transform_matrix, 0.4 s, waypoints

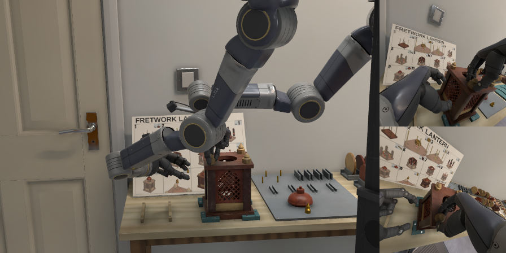R 446 105 188, 0 1 -100, 54 -84 -1, 22, tips 13 27 124, 23 64 126, 6 63 124, -10 43 56, -22 42 51. L 501 166 144, -35 -80 -49, -84 51 -22, 51, tips 15 -14 125, 24 -80 126, 6 -80 126, -10 -40 66, -21 -39 59. Base. Camera -662 887 581, 82 -53 -21, -54 -84 -3
right matrix: 0.841 0.541 0.002 0.446 0.541 -0.841 0.008 0.105 0.006 -0.005 -1.000 0.188; gripper: 0.022; thumb: 0.013 0.027 0.124; index: 0.023 0.064 0.126; middle: 0.006 0.063 0.124; ring: -0.010 0.043 0.056; little: -0.022 0.042 0.051
left matrix: -0.421 -0.835 -0.354 0.501 -0.332 0.505 -0.796 0.166 0.844 -0.217 -0.490 0.144; gripper: 0.051; thumb: 0.015 -0.014 0.125; index: 0.024 -0.080 0.126; middle: 0.006 -0.080 0.126; ring: -0.010 -0.040 0.066; little: -0.021 -0.039 0.059
base: 0.000 0.000 0.000

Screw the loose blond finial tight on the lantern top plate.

right matrix: 0.140 0.990 -0.004 0.446 0.990 -0.140 0.001 0.105 0.001 -0.004 -1.000 0.187; gripper: 0.036; thumb: 0.015 0.020 0.124; index: 0.023 0.072 0.126; middle: 0.006 0.071 0.125; ring: -0.010 0.042 0.060; little: -0.021 0.039 0.054
left matrix: -0.420 -0.835 -0.354 0.502 -0.333 0.505 -0.796 0.166 0.844 -0.217 -0.491 0.144; gripper: 0.052; middle: 0.006 -0.080 0.125
base: 0.000 0.000 0.001
